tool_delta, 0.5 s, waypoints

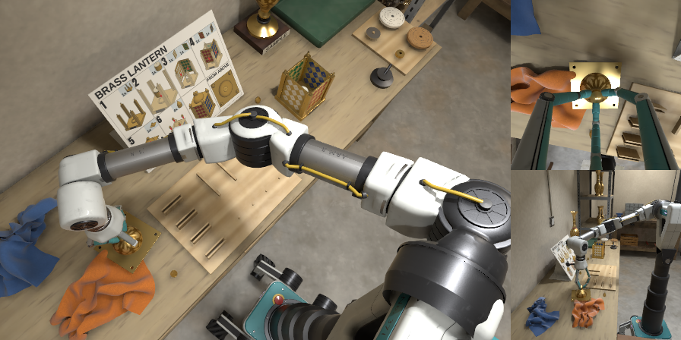R -269 951 178, 0 100 0, 86 0 51, 19, tips 0 -16 198, 15 9 199, -12 7 199. Base. Camera 1808, 8 93 37, 100 -9 0

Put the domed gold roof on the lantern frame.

R508514491500500500503t500524491i467479484m532481484 B500500500
